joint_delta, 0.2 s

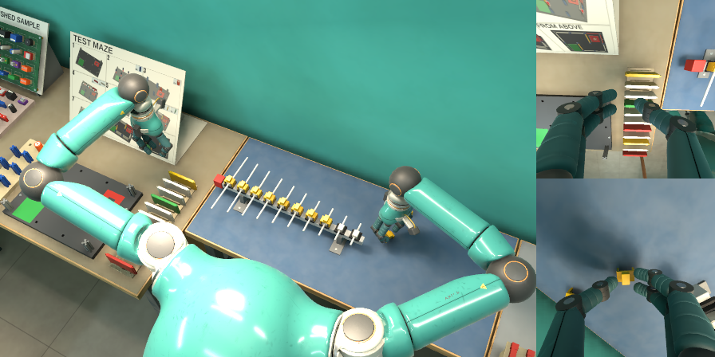R joints 112 75 -72 116 98 -88 -79, 470 -191 40, 0 1 -100, -83 56 1, 21, tips 0 -19 145, 12 19 147, -12 19 147. L joints 131 121 -81 114 -70 104 -68, 368 457 168, 0 0 -100, -3 -100 0, 24, tips 0 21 146, 12 -20 147, -12 -20 147. Torso joints 338. Base. Camera -244 -263 1262, 49 30 -82, 45 -89 -5

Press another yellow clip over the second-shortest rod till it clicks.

R494499498502494505501492t500504500i500495500m500495500 L500500500500500500500499t500501500i500501500m500500500 B500500500
